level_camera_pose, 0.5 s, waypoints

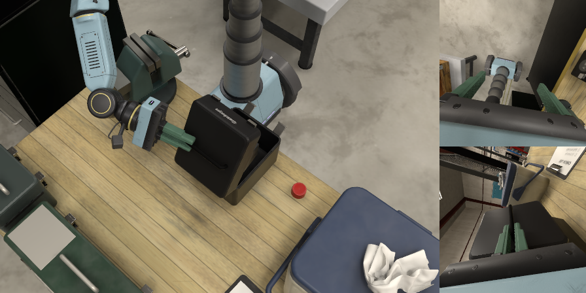R -82 889 498, 90 16 -41, -32 88 -36, 10. L 302 807 954, 0 100 0, -65 0 -76, 110. Camera 1123, -1 88 48, 100 1 0
R480722374590516459468588464010 L576702488500600500435500424110

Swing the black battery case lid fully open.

R478722373590514460472590467006 L576702489
